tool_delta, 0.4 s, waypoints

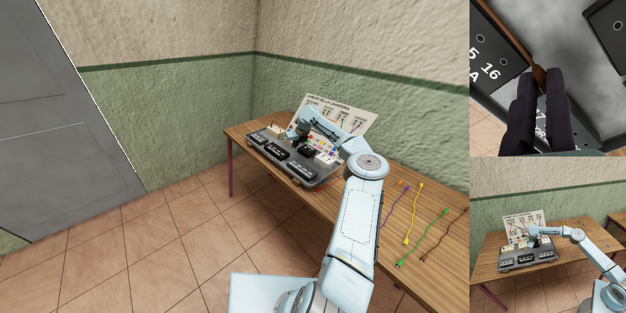R 336 502 698, -2 98 19, 99 -1 15, 9. Base. Camera 620, 0 65 76, 100 0 0

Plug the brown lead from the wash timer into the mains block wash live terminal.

R523476497486542525491 B500500500
